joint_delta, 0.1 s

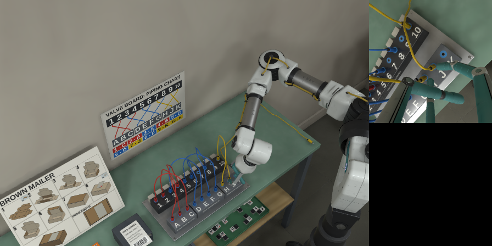R joints 93 30 -109 121 -118 86 122, 441 -93 96, 35 -18 -92, -82 42 -39, 50, tips 0 54 154, 18 9 199, -18 10 200. Torso joints 398. Base. Camera 272 938 1565, 23 -63 -74, -95 -32 -2

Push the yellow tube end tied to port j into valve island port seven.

R543514538528590533452499t500500500i500500500m500500500 B500500500
